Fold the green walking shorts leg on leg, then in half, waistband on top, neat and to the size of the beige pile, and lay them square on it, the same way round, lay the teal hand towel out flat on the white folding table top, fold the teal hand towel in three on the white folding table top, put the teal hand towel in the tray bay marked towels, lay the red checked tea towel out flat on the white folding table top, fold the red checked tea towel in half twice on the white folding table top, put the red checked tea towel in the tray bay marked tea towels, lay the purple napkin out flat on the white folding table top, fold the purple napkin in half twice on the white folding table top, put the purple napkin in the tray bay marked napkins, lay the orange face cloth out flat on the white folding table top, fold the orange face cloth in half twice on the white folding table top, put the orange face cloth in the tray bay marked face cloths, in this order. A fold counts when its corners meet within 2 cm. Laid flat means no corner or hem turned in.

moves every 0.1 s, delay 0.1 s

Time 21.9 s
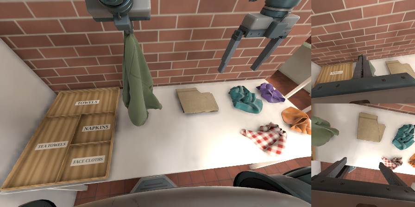C551 R578567345500600500599500512128e629484278 L475537361492558581599500510003e396500310 E493551

R499479498e499475505 L499478499e500477503
R499486498e499483504
L499492498
hold
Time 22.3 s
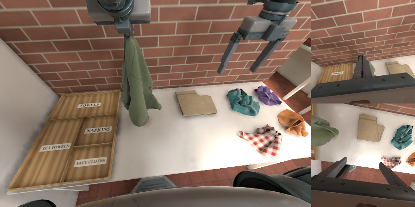C551 R578569345500600500599500512128e629484279 L475539361492558581599500510003e396499310 E493551

hold
hold
hold
hold
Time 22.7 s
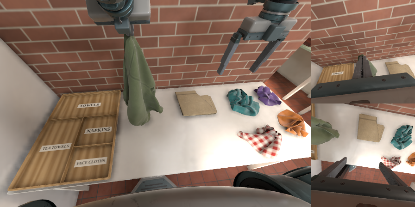C551 R578569344500600500599500512128e629484278 L475538361492558581599500510003e396499310 E493551

hold
hold
hold
hold
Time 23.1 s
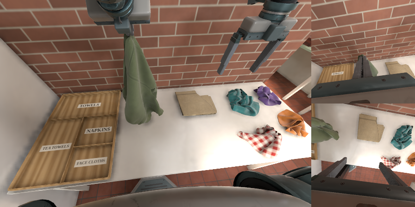C551 R578569345500600500599500512128e629483278 L475538361492558581599500510003e396499310 E493551

hold
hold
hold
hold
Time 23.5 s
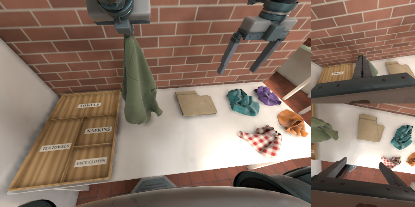C551 R578569344500600500599500512128e629483279 L475538361492558581599500510003e396499310 E493551

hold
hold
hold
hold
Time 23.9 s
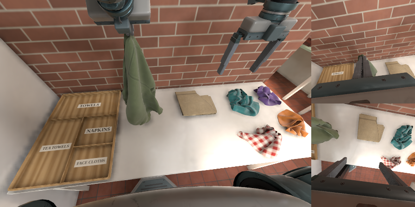C551 R578569344500600500599500512128e629483279 L475538361492558581599500510003e396499310 E493551

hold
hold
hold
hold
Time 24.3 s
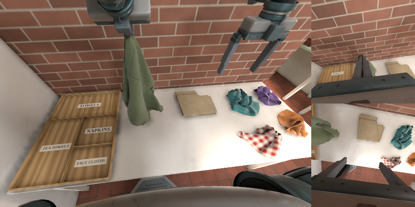C551 R578569344500600500599500512128e629483278 L475538361492558581599500510003e396499310 E493551

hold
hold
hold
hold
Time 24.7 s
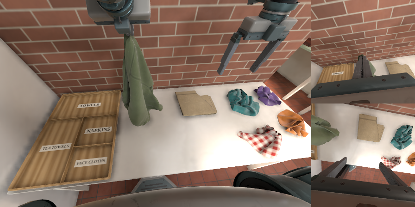C551 R578569344500600500599500512128e629483278 L475538361492558581599500510003e396499310 E493551

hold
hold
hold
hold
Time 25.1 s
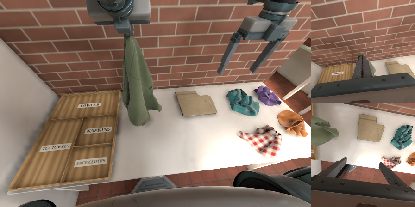C551 R578569344500600500599500512128e629483278 L475538361492558581599500510003e396499310 E493551

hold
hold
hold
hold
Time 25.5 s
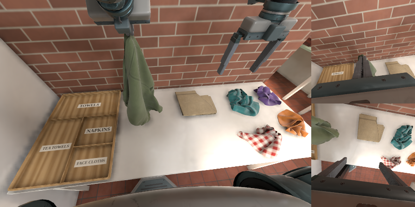C551 R578569344500600500599500512128e629483278 L475538361492558581599500510003e396499310 E493551

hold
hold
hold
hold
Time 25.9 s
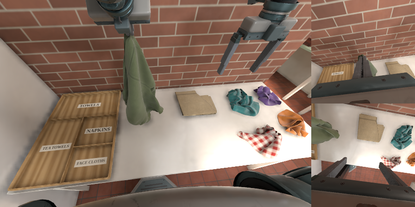C551 R578569344500600500599500512128e629483278 L475538361492558581599500510003e396499310 E493551

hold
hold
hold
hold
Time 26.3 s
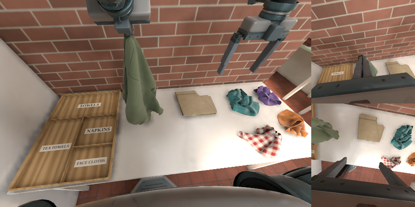C551 R578569344500600500599500512128e629483278 L475538361492558581599500510003e396499310 E493551

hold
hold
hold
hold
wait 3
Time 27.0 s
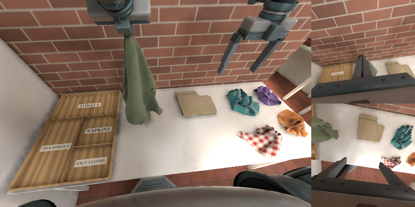C551 R578569344500600500599500512128e629483278 L475538361492558581599500510003e396499310 E493551

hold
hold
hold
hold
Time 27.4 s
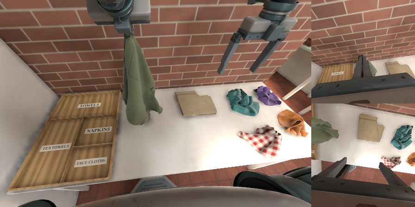C551 R578569344500600500599500512128e629483278 L475538361492558581599500510003e396499310 E493551

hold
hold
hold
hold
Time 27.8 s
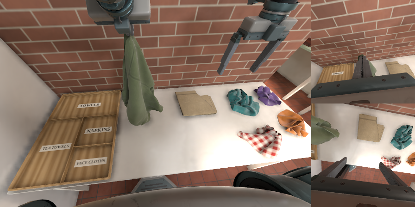C551 R578569344500600500599500512128e629483278 L475538361492558581599500510003e396499310 E493551

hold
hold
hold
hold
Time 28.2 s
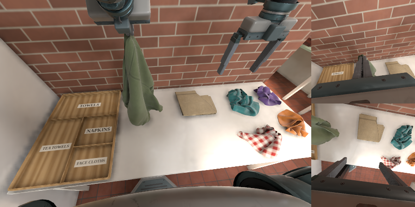C551 R578569344500600500599500512128e629483278 L475538361492558581599500510003e396499310 E493551

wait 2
L502498500501499496500
L505496502502498492500
L508495505503497487500
L510494506503496483500
L511492507503496481500
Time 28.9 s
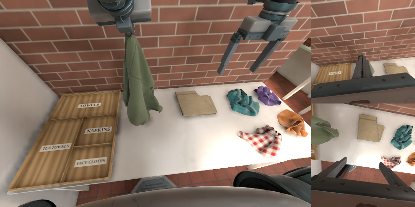C551 R578569345500600500599500512128e629483279 L477538362495557582599491513003e396501311 E493551

L512491507504496480500
L512490508504496479500
L513490508504496479500
L513490509504497479500e496514506
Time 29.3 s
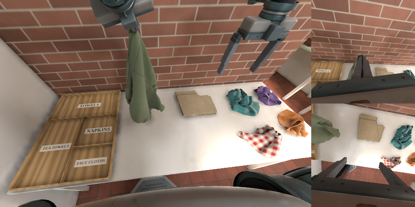C551 R578569344500600500599500512128e629483278 L481535365503554584594470516003e394506313 E493551

L513490508504496479500e497514506
L513490508504496479500e498515506
L513490507503496479500e499516507
L513489508503496479500
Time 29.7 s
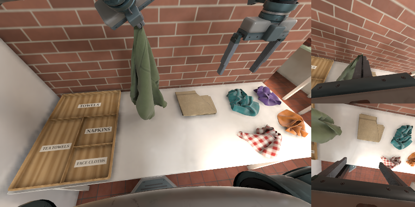C551 R578569344500600500599500512128e629484278 L485533368511550586584449519003e394510315 E493551

L513488509503496479500
L512488509504496480500
L512488509504496480500
L511489508504496479500
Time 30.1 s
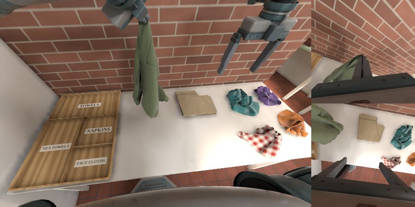C551 R578569344500600500599500512128e629484278 L489530371517544588570432521003e395515317 E493551

L510488508504496479500
L510489508504496479500e502519508
L511489508504496479500e504518508
L512489508504496479500
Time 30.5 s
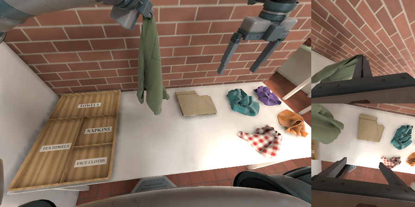C551 R578569344500600500599500512128e629484278 L493527374522537590552417521003e396520320 E493551

L512488508504496479500
L512489508504496479500
L511489508504496479500e512530513
L510490508504496479500e516539516
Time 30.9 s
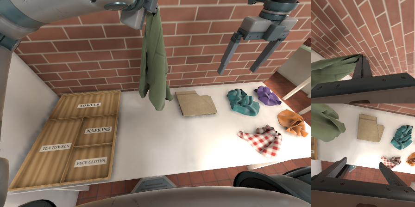C551 R578569344500600500599500512128e629483278 L497524377525530592534408520003e398524322 E493551

L509490508504496480500e519544516
L508491506503497482500e520544515
L505492505503497486500e517536511
L503494503502498490500
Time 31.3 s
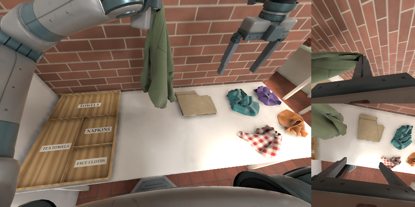C551 R578569344500600500599500512128e629483278 L500522380527521594513403518003e403536327 E493551

hold
L499497499
hold
hold
